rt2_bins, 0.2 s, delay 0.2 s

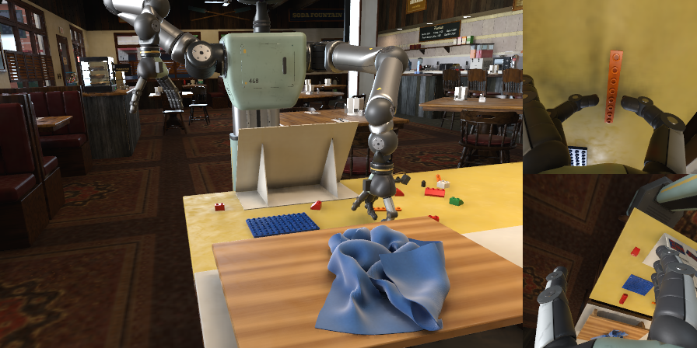R 279 -402 349, 0 0 -100, -49 87 0, 126, tips 0 -75 145, 23 74 147, 0 74 147, -23 74 147. L 619 193 17, 0 1 -100, 100 6 0, 29, tips 0 24 129, 23 -103 129, 0 -22 130, -23 -103 129. Base. Camera 1552 -350 450, -94 21 -26, 22 97 -3

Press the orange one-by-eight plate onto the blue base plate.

0 128 128 128 128 128 128 0 128 128 128 128 128 128 128 128 128 128 128 128 128 128 128 128 128 128 198 128 128 128 128 128 128 128 128 128 128 128 128 128 128 128
